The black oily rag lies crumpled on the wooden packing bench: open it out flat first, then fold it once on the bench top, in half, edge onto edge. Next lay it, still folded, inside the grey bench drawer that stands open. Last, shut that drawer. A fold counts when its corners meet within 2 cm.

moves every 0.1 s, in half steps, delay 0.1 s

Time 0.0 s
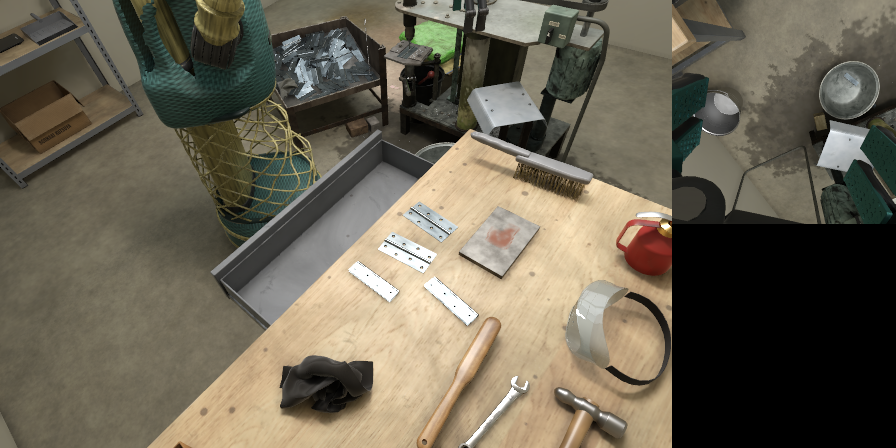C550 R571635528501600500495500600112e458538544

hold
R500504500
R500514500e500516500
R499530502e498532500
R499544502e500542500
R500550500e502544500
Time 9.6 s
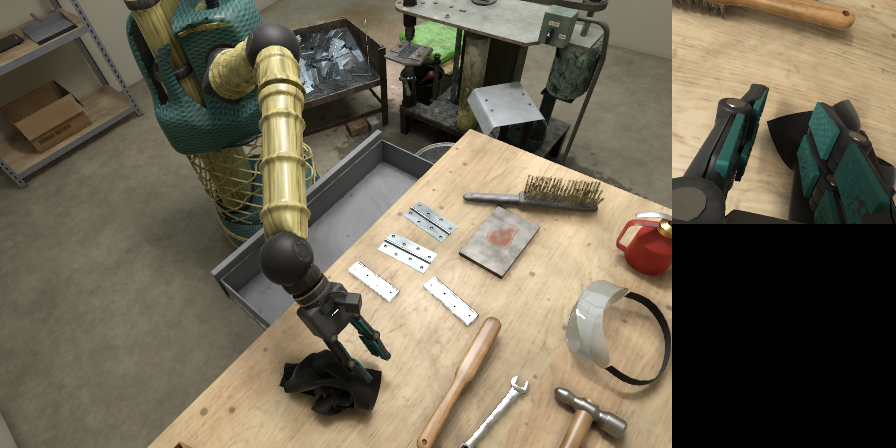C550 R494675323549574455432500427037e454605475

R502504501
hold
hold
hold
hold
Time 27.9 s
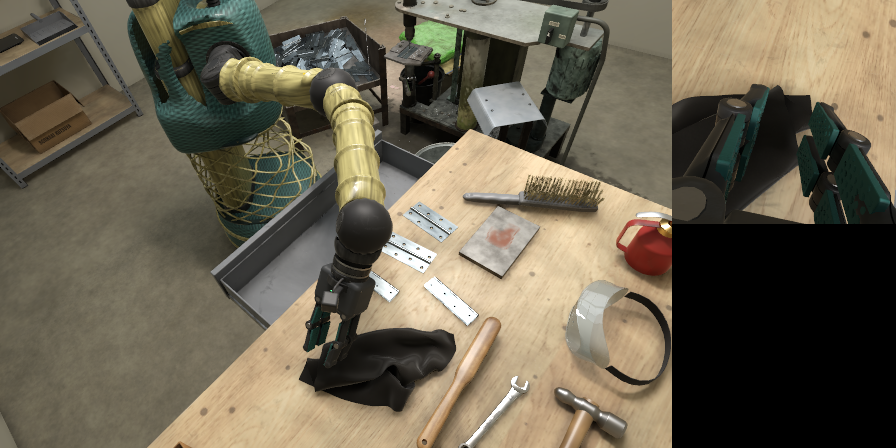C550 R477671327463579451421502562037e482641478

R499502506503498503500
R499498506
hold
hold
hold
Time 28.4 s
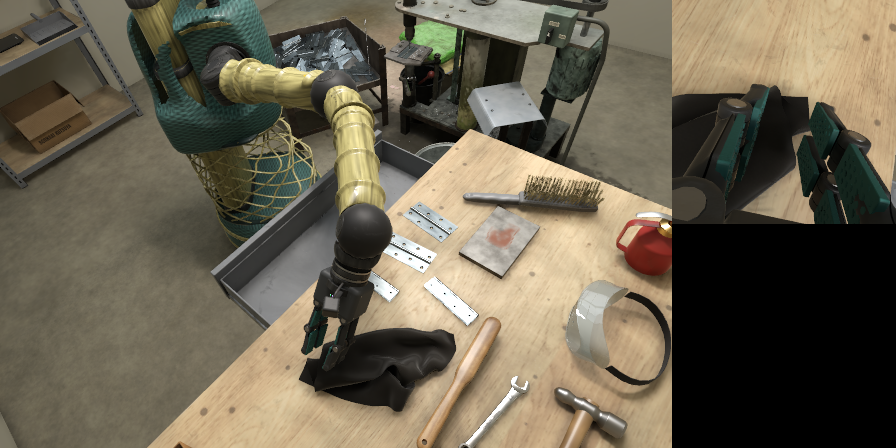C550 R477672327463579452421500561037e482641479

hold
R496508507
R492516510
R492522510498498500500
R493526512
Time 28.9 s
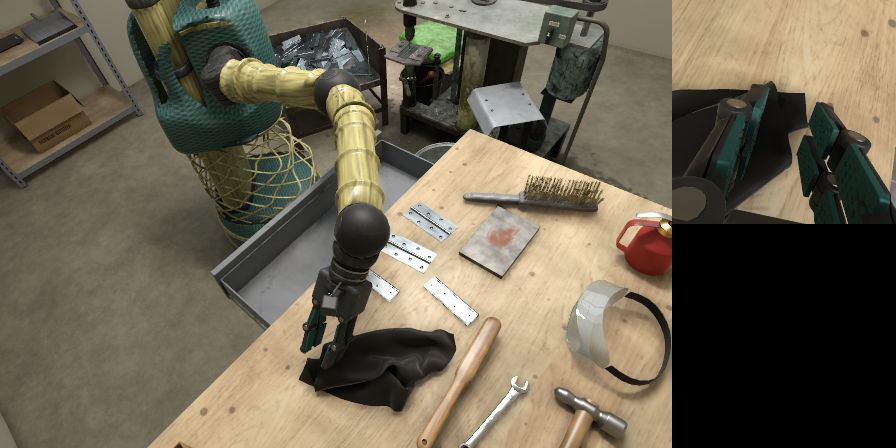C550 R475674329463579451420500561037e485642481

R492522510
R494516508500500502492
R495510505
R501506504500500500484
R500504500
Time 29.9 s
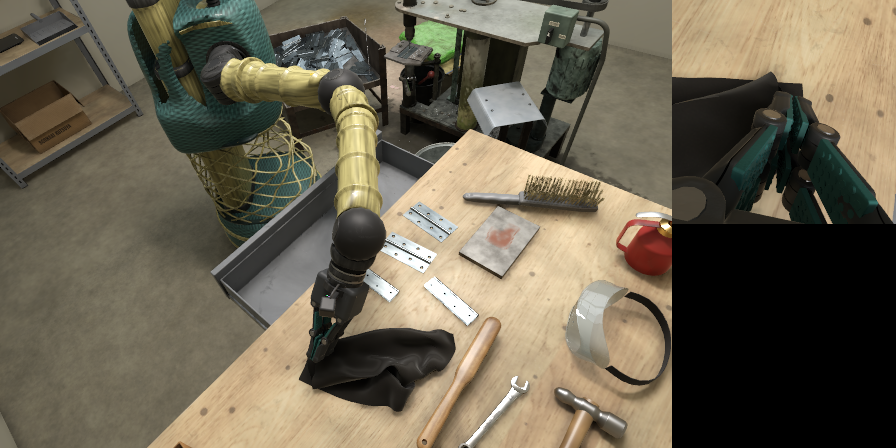C550 R474678330463579451420500560002e486644482

hold
hold
hold
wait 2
R499490504
R499480506
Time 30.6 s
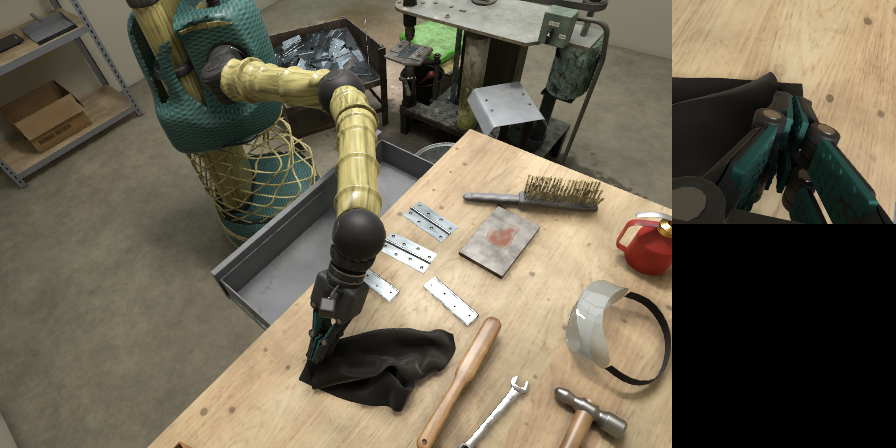C550 R474677330463579451420500560002e486644482

R498474509
R498470511
R498474511
R498480509
R499490504
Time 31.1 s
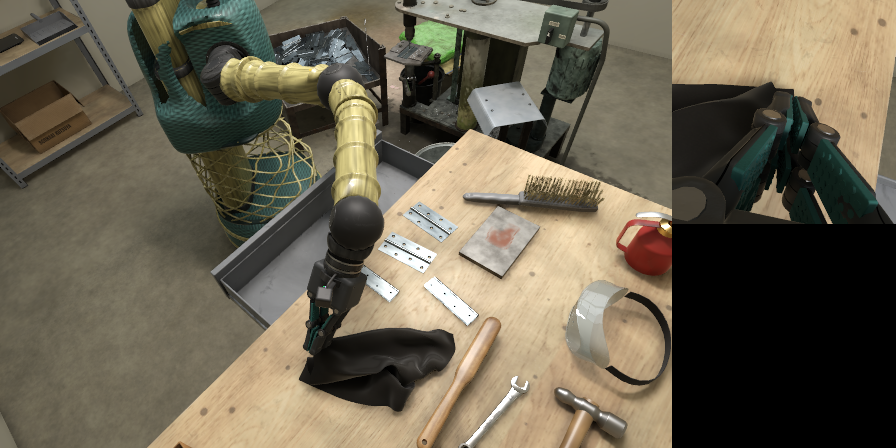C550 R473671332463579451420500560002e486640484

hold
hold
hold
R499496506500502498500
R497484515e482502477
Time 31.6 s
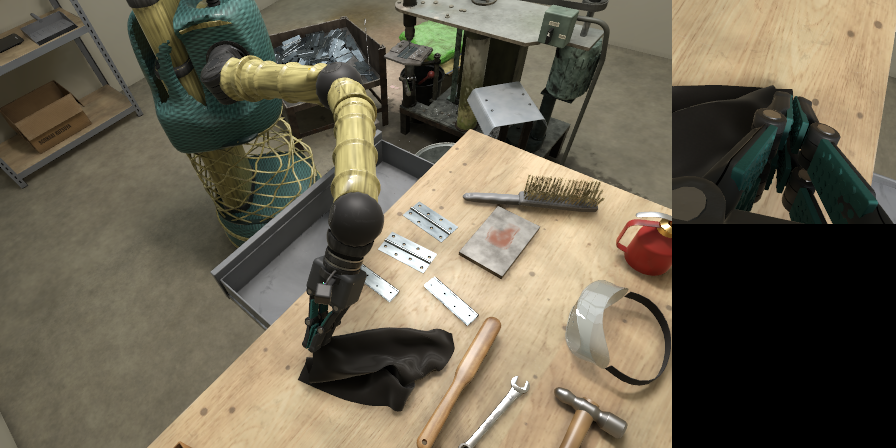C550 R474670332463579451421501561002e486640483

R498472525499504496500e487492487
R498464535499506494500
R500458551499508494500
R498462564501508494500
R500478572
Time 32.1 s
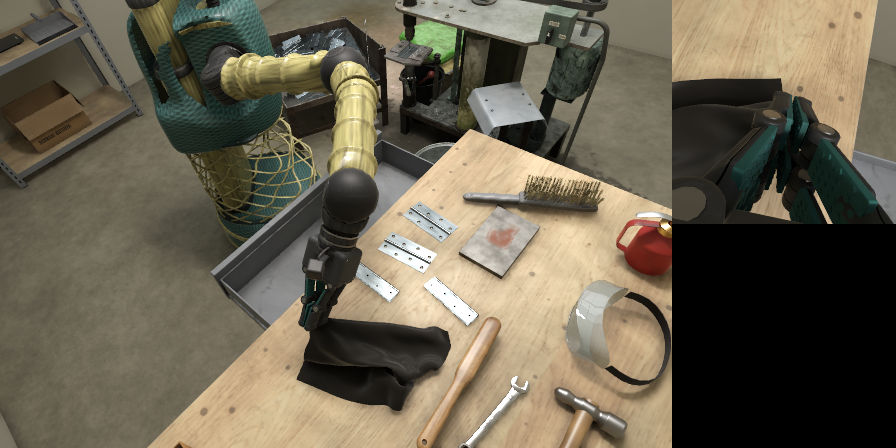C550 R473661342464580452424505565002e490632494

R500494572
R504504563500502500500
R503510549
R501514531e503514495
R501518514e498510490
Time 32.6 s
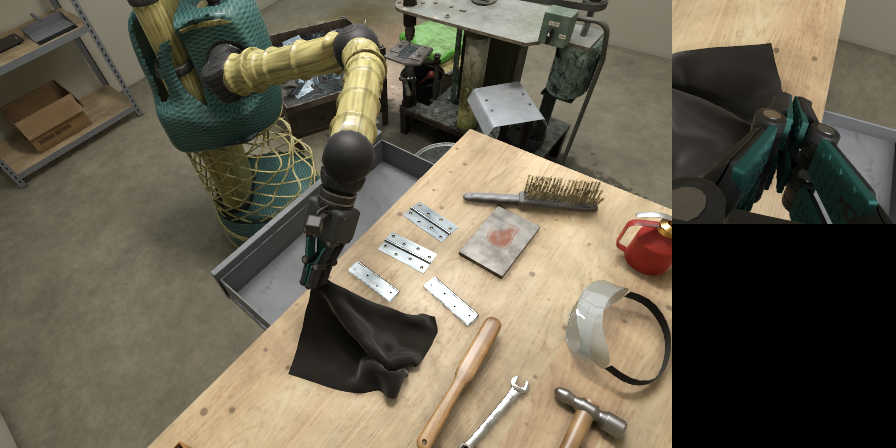C550 R473659359465580452425506566002e498632506

R499518496
hold
R498510492
hold
hold
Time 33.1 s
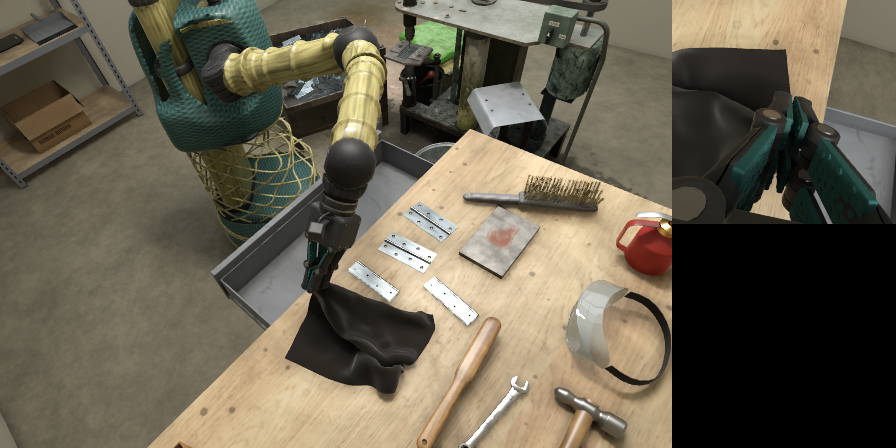C550 R473663357464581454425505566002e497633505

hold
hold
hold
hold
hold
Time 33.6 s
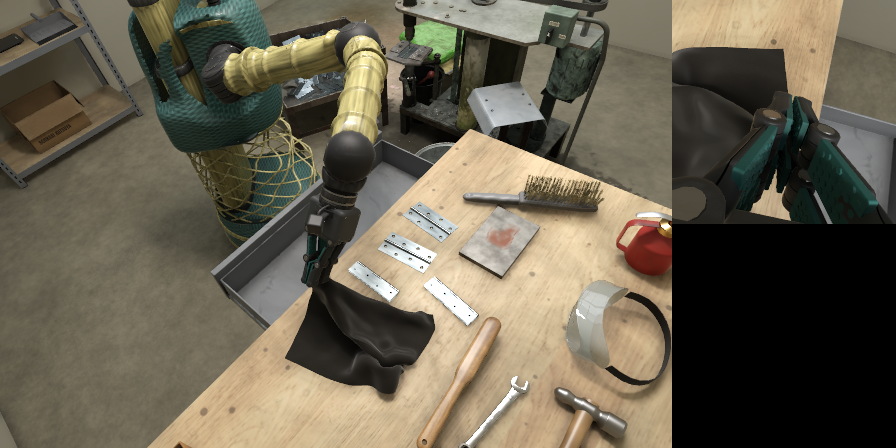C550 R473661359464581453425506566002e498632507

hold
hold
hold
hold
hold
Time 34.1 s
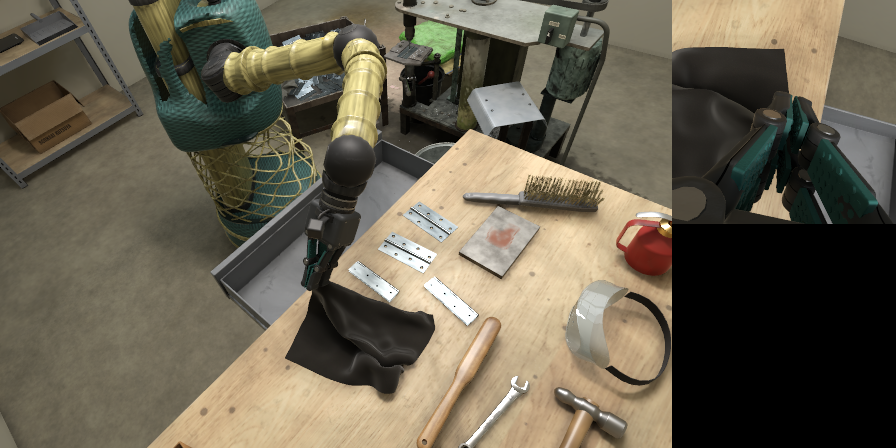C550 R473663357464581453425505566002e497633504

hold
R506482515
R510476516
R514472517
R513476513
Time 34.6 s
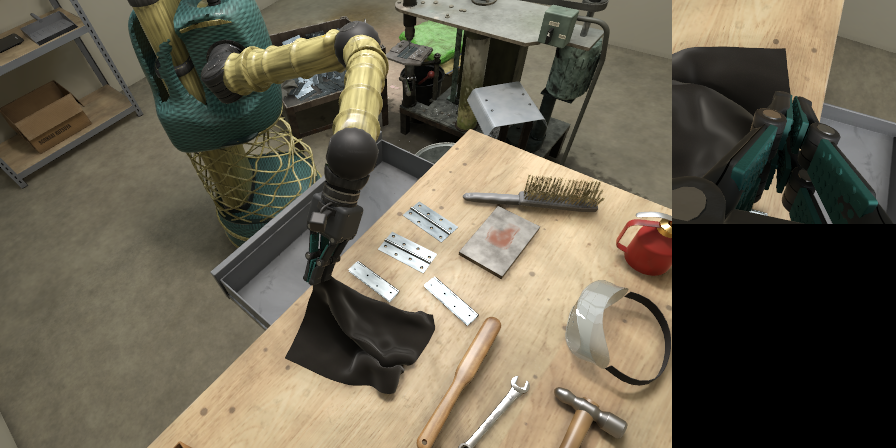C550 R475659360464581453425505566002e498631507

R503504497
R489538478
R477554464503500497500
R473550463507500496500
R473532473507500494500
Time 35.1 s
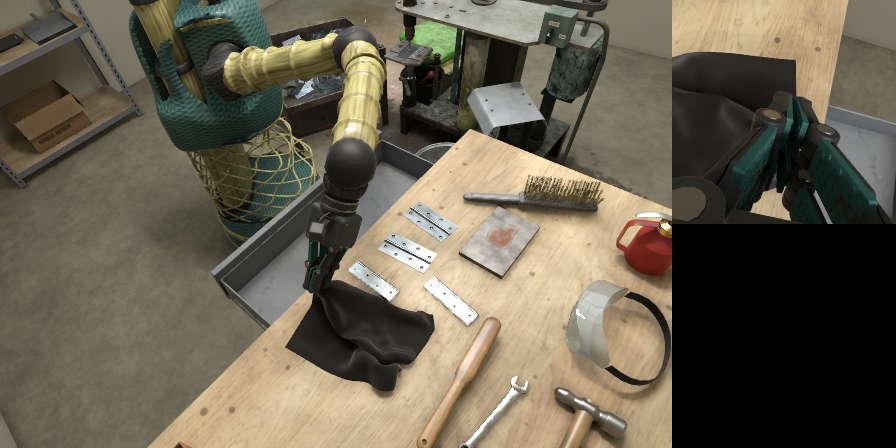C550 R472666354465582455425504566002e496634501

R473524480507500494500
R474518485505500495500
R479514490503498495500
R485508495501498496500
R489504498501500498500
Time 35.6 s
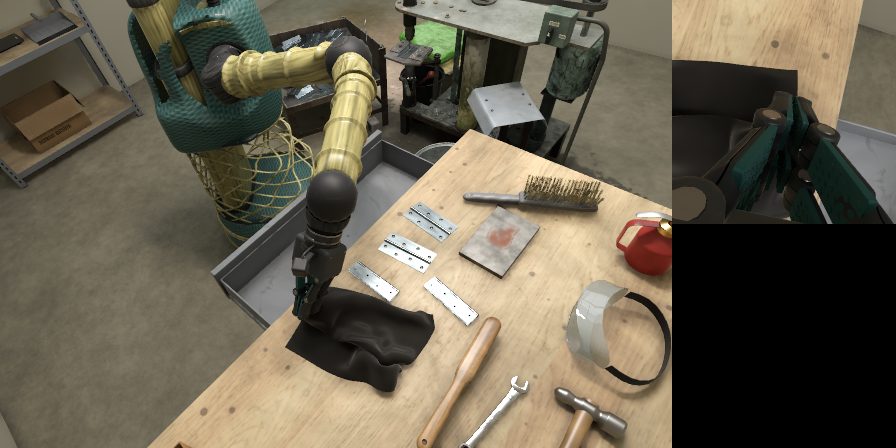C550 R467673348469586459425504566002e492632496

R494502501
hold
hold
hold
R498504499
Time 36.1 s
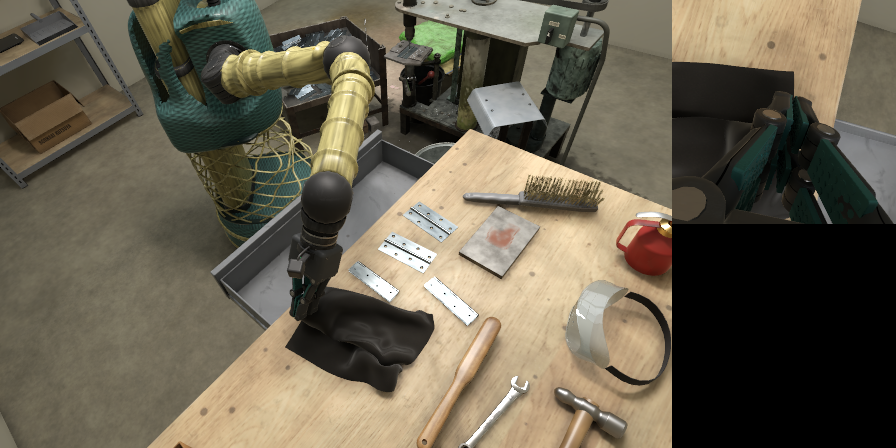C550 R466673349469586460425504566002e491632494

hold
R499506494
R498506490
R496508491
hold
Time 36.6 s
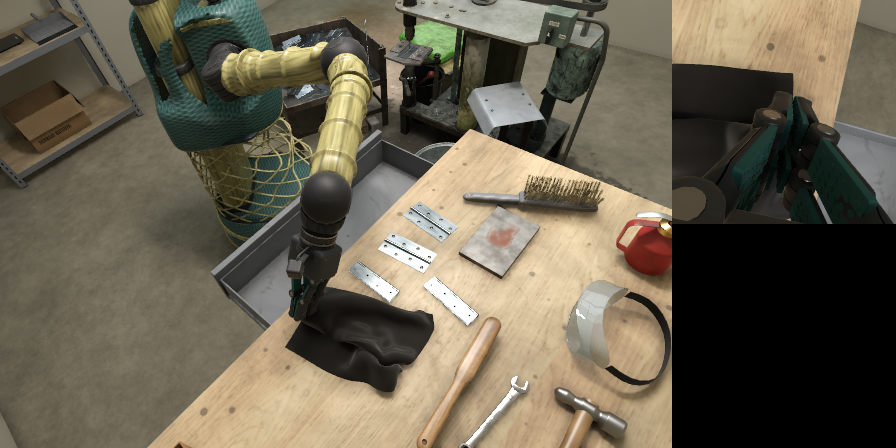C550 R465673348469586460425504566002e489634491

hold
hold
hold
hold
hold
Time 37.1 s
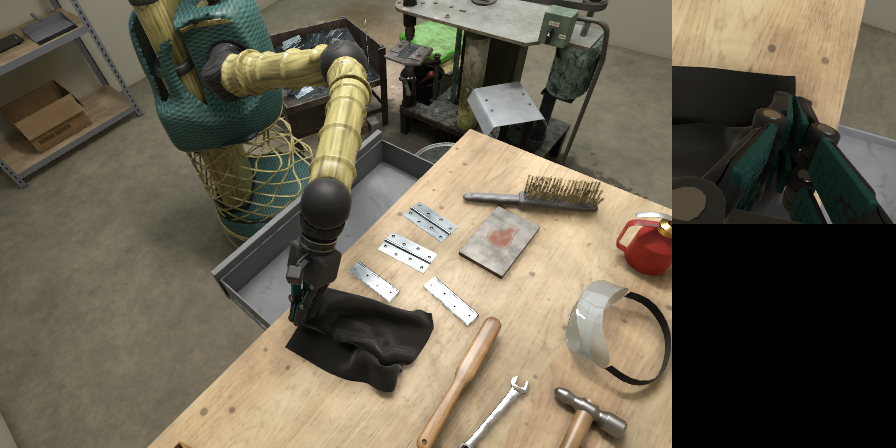C550 R465675347469586460425504566002e489634491

hold
R502494501
R507498494
R512502489
R517506486
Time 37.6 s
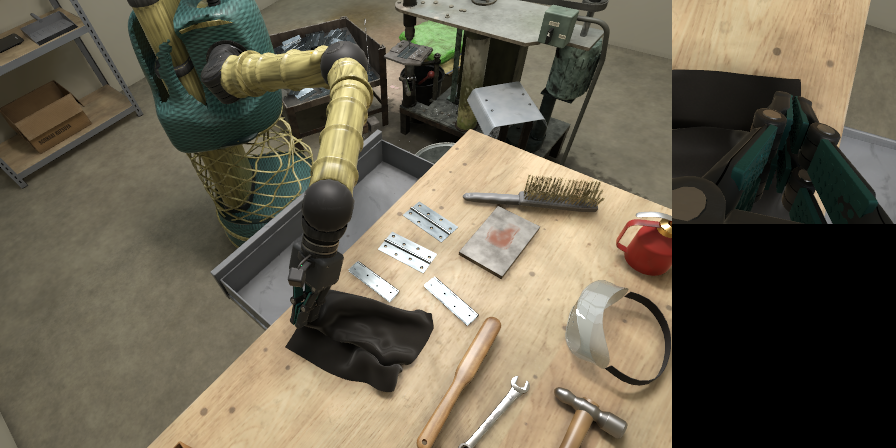C550 R467675345469586460425504566002e489634490

R513506487
R507506488e480512468
R503504493
hold
hold
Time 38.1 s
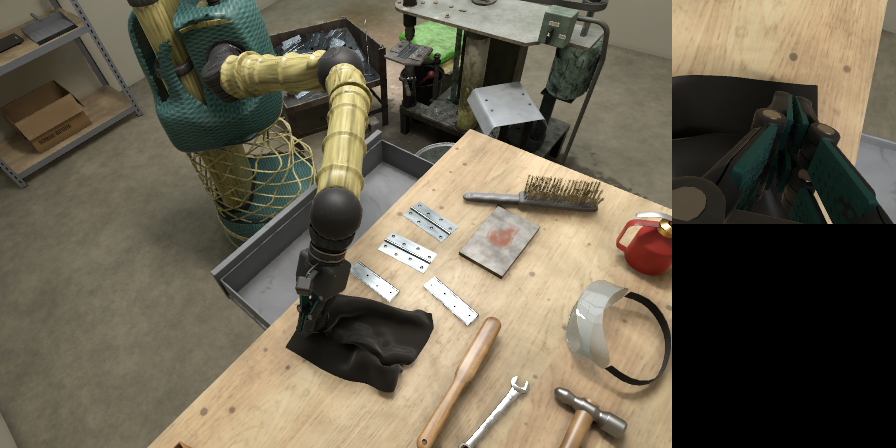C550 R469676342469586460425504566002e487635488

hold
hold
hold
R499496506
R500494508
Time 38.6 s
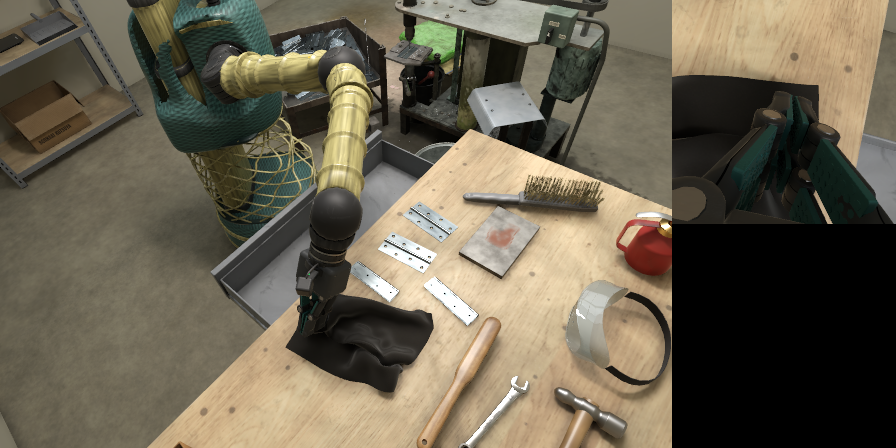C550 R469676342469586460425504566002e488634489

R500492510
hold
hold
hold
hold
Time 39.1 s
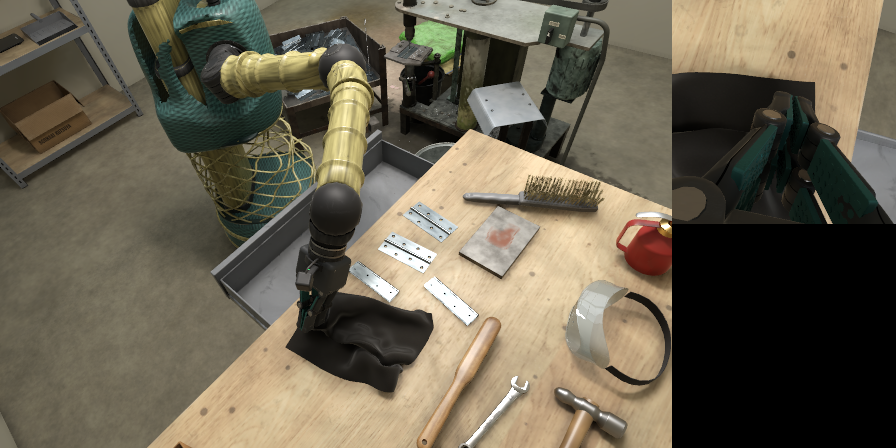C550 R469674343469586460425504566002e488634489

R500502500500500500515
R500500500
R498498500500500500528
R498498500
R498496500
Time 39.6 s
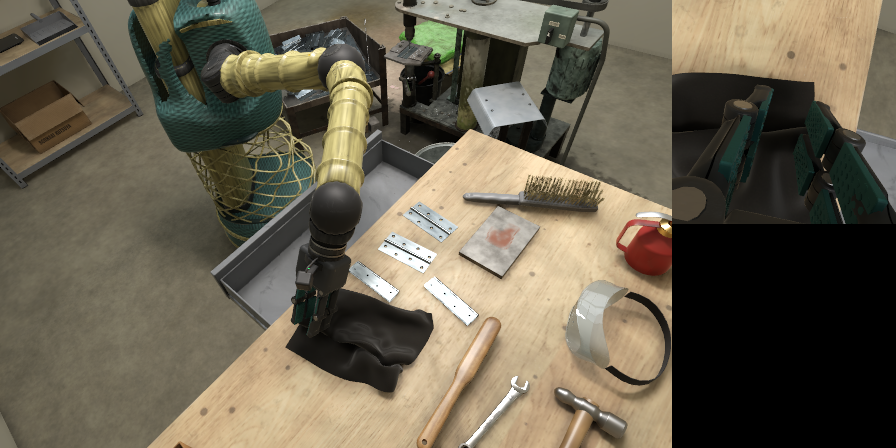C550 R469674343469586460425504566030e487634488

R498492500500496500500
R498488500501490498504
R496480501503484497500
R492472502505480497503
R490468502505476497500
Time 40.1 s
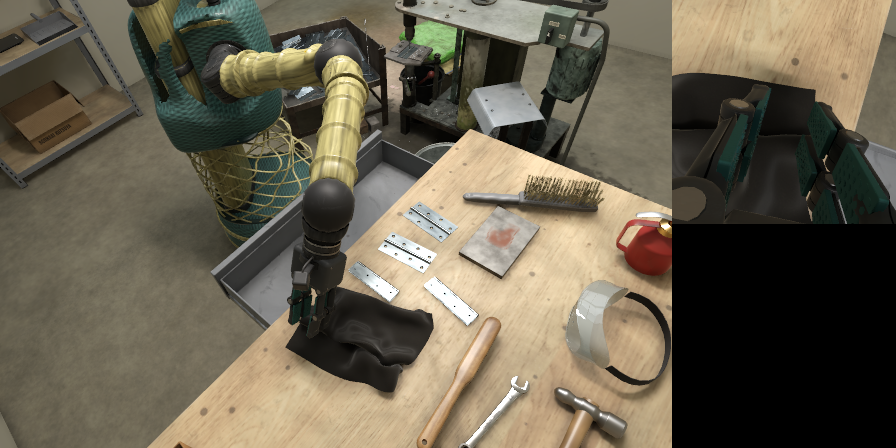C550 R468670342475588459418504558037e485628489

R489470498505472497500
R488480494505468497500
R488492493506464499500
R488504491506464501500
R489512486504464501500
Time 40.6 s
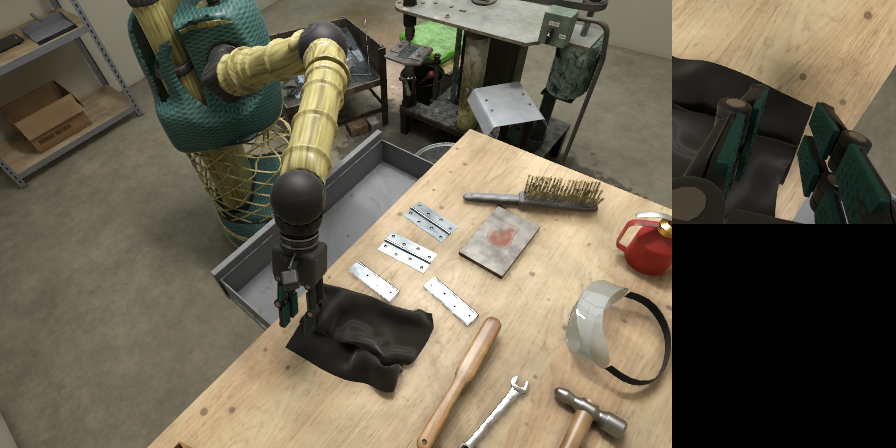C550 R465666340489591459405502530037e477617487

R488516482504464499500e448488454
R485520481506464499500e446490451
R485522481506464501500e447498451
R488520482504466501500e450500452
R488518484504468499500
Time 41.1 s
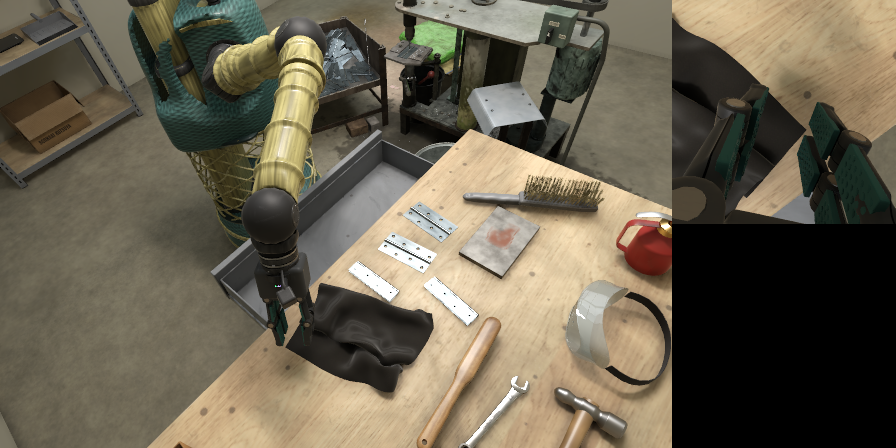C550 R462670335502593462400501497037e465611479

R489512486504470499500
R490510492504474499500
R493506497502478500500
R495500503500484500500
R496494507500490500500
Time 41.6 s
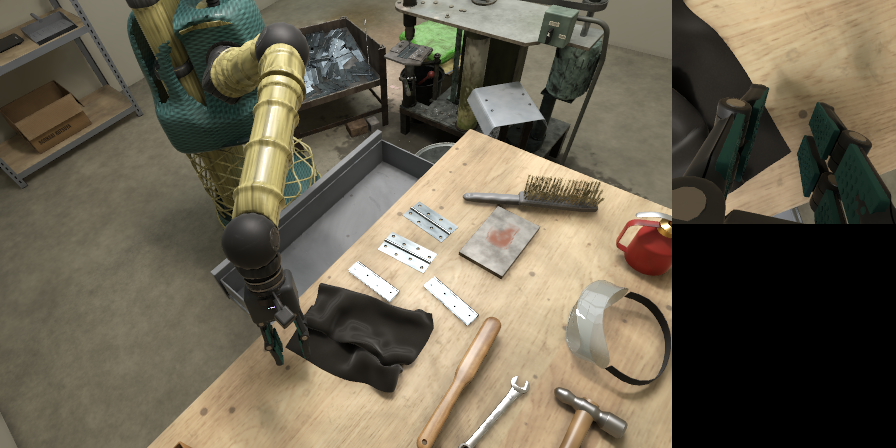C550 R460675330510594467403501475037e458609475

R498490511
hold
R501490512
hold
hold
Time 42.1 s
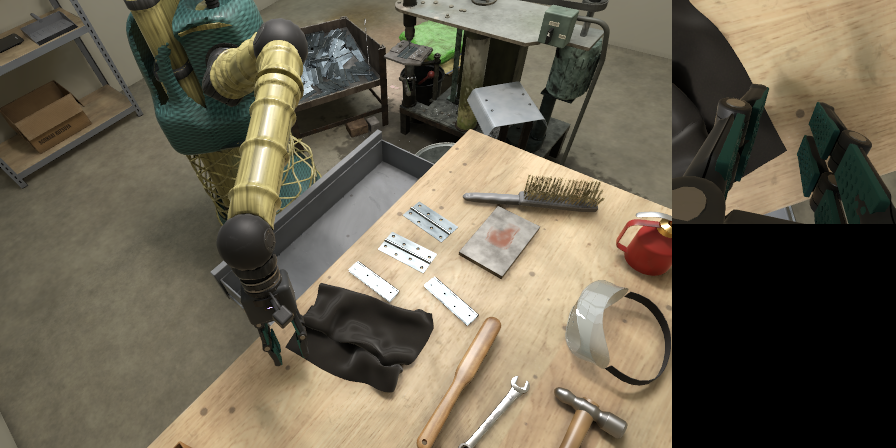C550 R459674331511594467404502473037e458605478

hold
R504504501
R504508499
R504508499
hold
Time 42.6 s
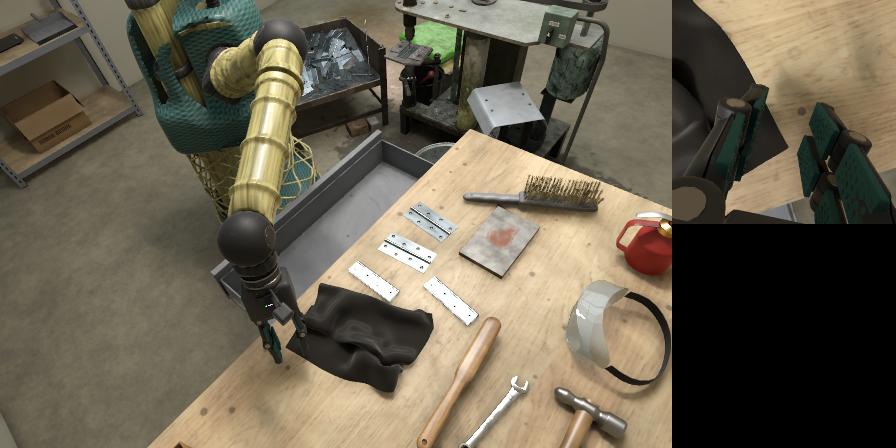C550 R459674331511594467404501473037e458606477

hold
hold
hold
R501506504502500500500
R499512506
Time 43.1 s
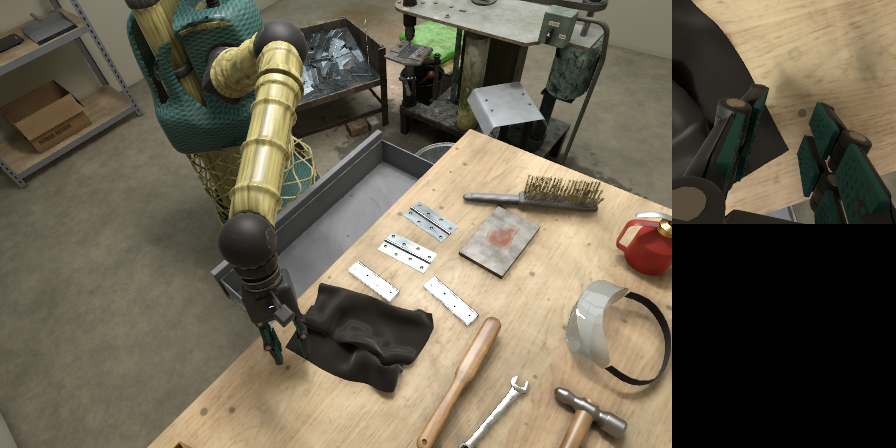C550 R459674331511594467404502473037e457606476

R499514504
R499512504
R499510504
R499510506
R499510506
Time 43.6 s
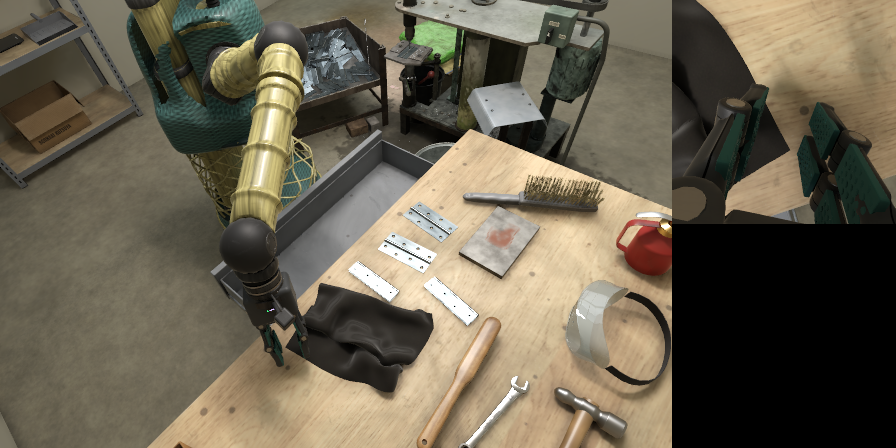C550 R459678332511594468404502473037e458607476

R501510506
R501512504
R501512504
R499512504
R501512504
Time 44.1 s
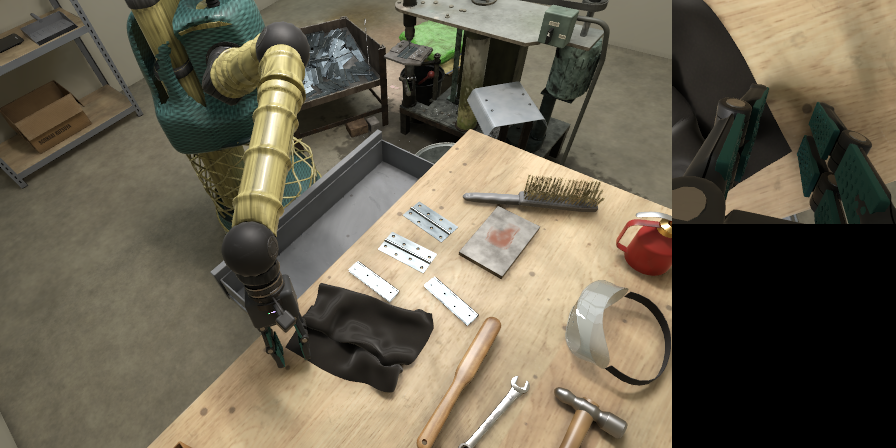C550 R459681332511594468404502473037e458608476

R501512504
R501512504
R497500505
R499500502
hold
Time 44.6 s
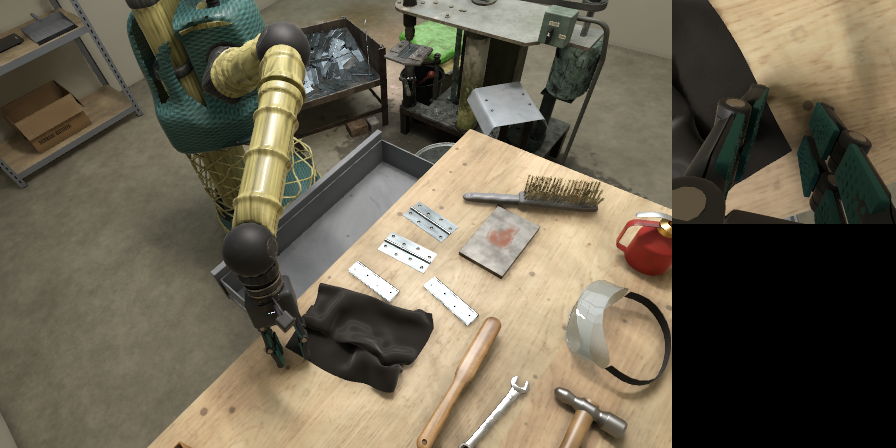C550 R458681332511594468404502473037e459608476

hold
hold
R500502502
hold
R503504503
R503508503500500500491
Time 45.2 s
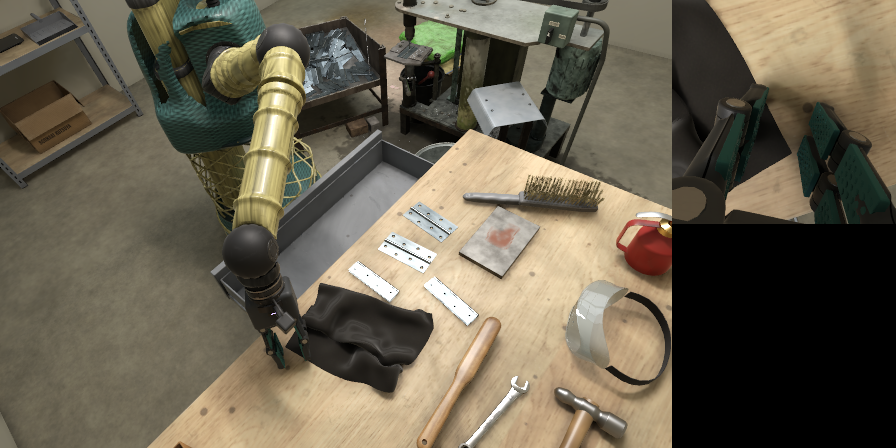C550 R458682332511594468404502473037e458609475

hold
R503508503500500500483
hold
R501510496500500500491
R501510498
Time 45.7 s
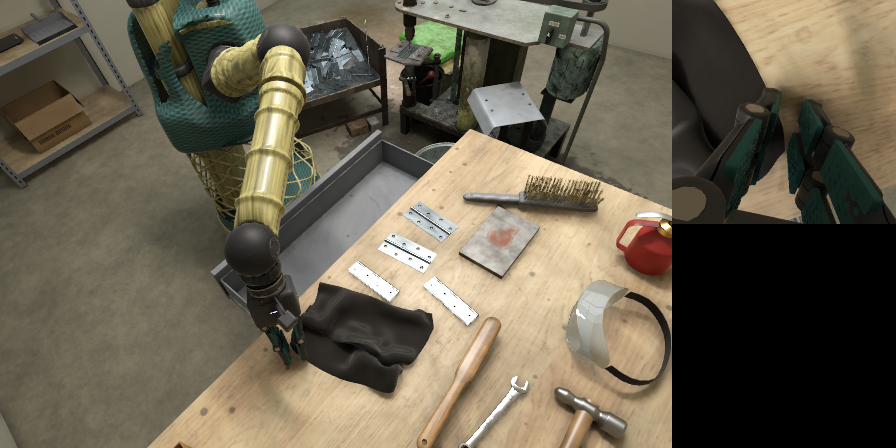C550 R459682333511594468404502473015e458610474

R500508502500500502495
R500508500500500502495
R501508498
hold
hold
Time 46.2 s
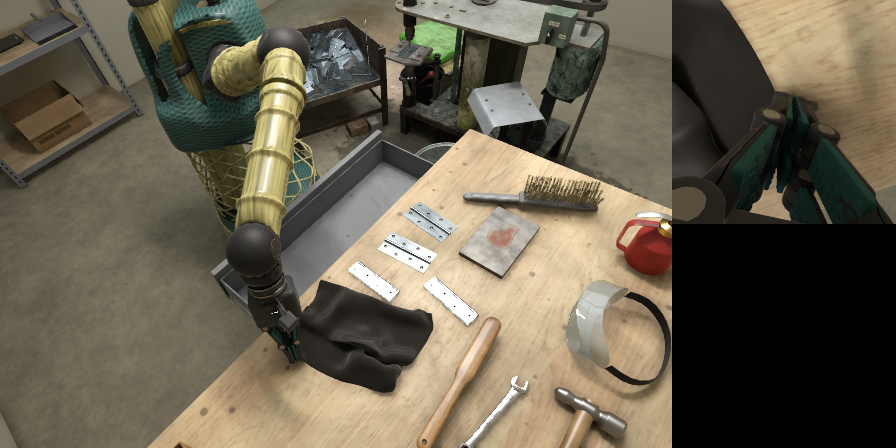C550 R459682333511594468404502473002e458612473

R496498493
R491488488498500499500
R486476485
R482464484498500499500
R476464483491502498500
